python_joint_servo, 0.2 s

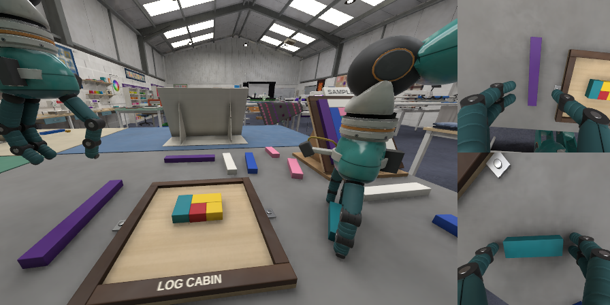R joints 89 56 -87 105 -91 73 -88, 440 -160 17, -1 0 -100, 91 -42 0, 114, tips 0 -66 146, 12 65 147, -12 65 147. L joints 83 85 -69 113 -81 86 -28, 415 317 131, 0 0 -100, 26 -96 0, 57, tips 0 38 145, 12 -36 147, -12 -37 147. Torso joints 480. Base. Camera 201 11 216, 94 11 -33, 11 -99 0
right.servo_j([1.553, 0.983, -1.525, 1.830, -1.591, 1.275, -1.532])
right.gripper.move(0.114)
right.move_thumb(0.000, -0.066, 0.146)
right.move_index(0.012, 0.065, 0.147)
right.move_middle(-0.012, 0.065, 0.147)
left.servo_j([1.446, 1.479, -1.204, 1.966, -1.421, 1.493, -0.487])
left.gripper.move(0.057)
left.move_thumb(0.000, 0.038, 0.145)
left.move_index(0.012, -0.036, 0.147)
left.move_middle(-0.012, -0.037, 0.147)
torso.move(0.480)
base.move(0.000, 0.000, 0.000)

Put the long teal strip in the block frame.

right.gripper.move(0.100)
right.move_thumb(0.000, -0.060, 0.146)
right.move_index(0.012, 0.057, 0.147)
right.move_middle(-0.012, 0.055, 0.147)
left.gripper.move(0.058)
left.move_thumb(0.000, 0.038, 0.146)
left.move_index(0.012, -0.037, 0.147)
